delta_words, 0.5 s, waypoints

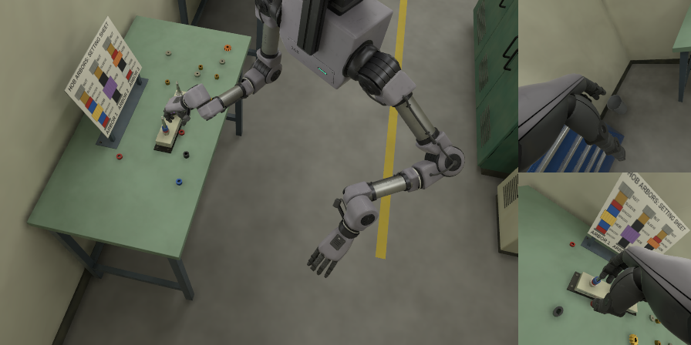R -287 1470 1076, 0 100 0, -93 0 38, 40, tips 15 19 124, 23 74 126, 5 74 125, -11 40 66, -27 38 60. L 256 1371 484, 0 100 0, 73 0 68, 96, tips 15 12 123, 26 -105 124, 5 -106 125, -16 -106 122, -40 -102 103. Base. Camera 1677, 3 87 50, 100 -3 0

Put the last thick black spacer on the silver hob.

R left 3 up 1 away 2 open 1t500500500i500500500m500500500r500500499l500500500 L left 2 down 1 away 2 tipaway 0 B495525528
